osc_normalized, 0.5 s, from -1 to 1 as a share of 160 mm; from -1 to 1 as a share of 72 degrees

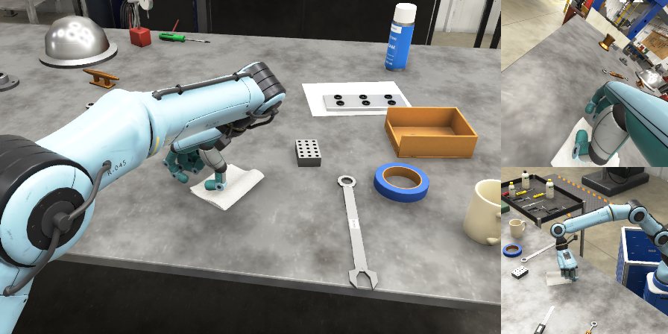R 610 -630 923, 0 0 -100, 86 50 0, 23, tips 20 27 128, 20 84 129, 7 52 89, -12 48 79, -26 46 71. Camera -61 -275 1500, 66 -48 -58, -59 -81 0

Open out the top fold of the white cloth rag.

[0.004, -0.001, -0.096, 0.000, 0.000, 0.000, 0.60, 0.000, 0.000, 0.000, 0.000, 0.000, 0.000, 0.000, 0.000, 0.000, 0.000, 0.000, 0.000, 0.000, 0.000, 0.000]
